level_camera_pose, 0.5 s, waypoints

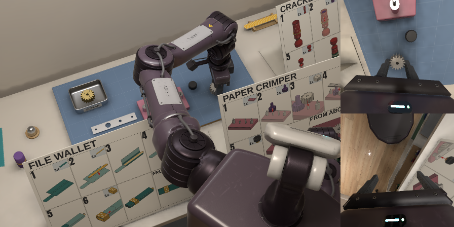R 343 1433 666, 0 100 0, -79 0 61, 110. L 118 1505 1022, 0 100 0, -18 0 98, 42. Base. Camera 2345, -2 85 52, 100 2 0
R586858416500600500421500561110 L529876506500600500482500598042 B500500500

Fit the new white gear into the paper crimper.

L524861504500600500475500597036
